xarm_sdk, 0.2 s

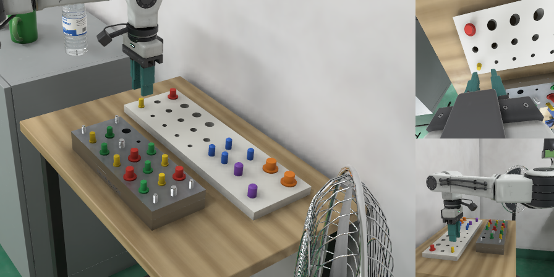R 786 216 882, -1 0 -100, 0 -100 0, 29. Base. Camera 120 -882 1560, 52 66 -54, 80 -59 5
arm.set_servo_cartesian([786.2, 215.7, 882.1, 179.8, 0.4, 0.0])
arm.set_gripper_position(260)
base.move(0.0, 0.0, 0.0)

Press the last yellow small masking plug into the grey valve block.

arm.set_servo_cartesian([792.0, 228.1, 859.7, 180.1, 0.2, 0.0])
